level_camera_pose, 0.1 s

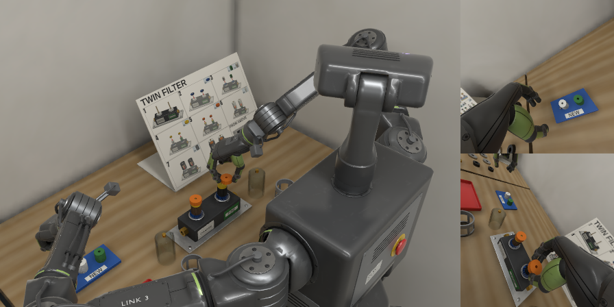R -6 889 1012, 0 100 0, -99 0 17, 26, tips 14 26 124, 24 66 125, 6 67 125, -10 43 56, -22 42 51. L -365 892 762, 0 100 0, 84 0 -55, 47, tips 15 -16 124, 24 -78 125, 6 -77 125, -10 -40 66, -22 -39 60. Base. Camera 1862, 0 62 78, 100 -1 0
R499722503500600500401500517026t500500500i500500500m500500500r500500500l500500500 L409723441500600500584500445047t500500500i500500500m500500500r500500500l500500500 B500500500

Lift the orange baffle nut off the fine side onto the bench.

R502723497500600500406500533011t503519495i499493498m500489496r500499500l501499500 Lr500500501l501500500
